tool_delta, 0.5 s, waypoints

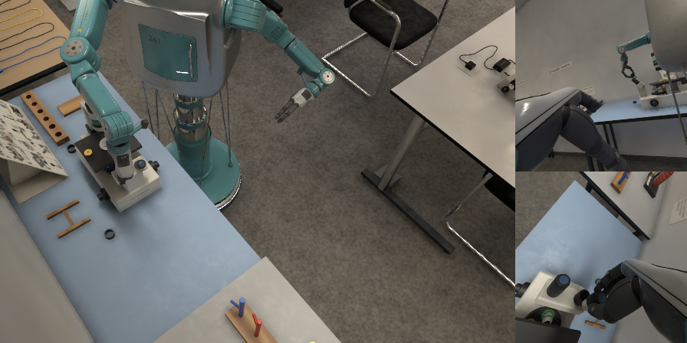R -358 1204 781, -36 83 43, 24 53 -81, 22, tips 15 28 124, 22 64 125, 3 65 126. L 166 1321 1126, -68 68 -28, 22 55 80, 96, tips 15 12 123, 21 -106 124, 4 -106 125. Base. Camera 1471, 5 84 54, 100 -6 0

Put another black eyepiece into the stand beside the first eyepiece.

R513520503501500505485t501518495i499490496m501493497 L500500500500500500500 B500500500
